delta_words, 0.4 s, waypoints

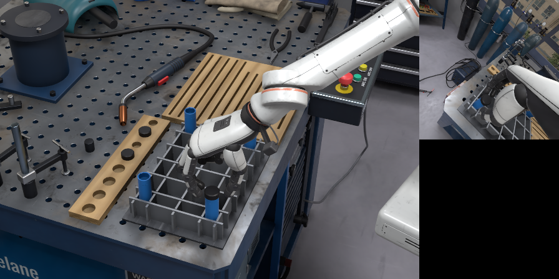R 9 995 1048, 0 100 0, -99 0 15, 44, tips 21 34 176, 33 100 178, 9 99 177, -14 56 88, -31 56 82. Base. Camera 1129, 0 63 77, 100 0 0

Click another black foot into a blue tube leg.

R left 23 up 35 away 41 tipaway 0 open 1t500500500i500500500m500500500r499500504l501500503 B500500500
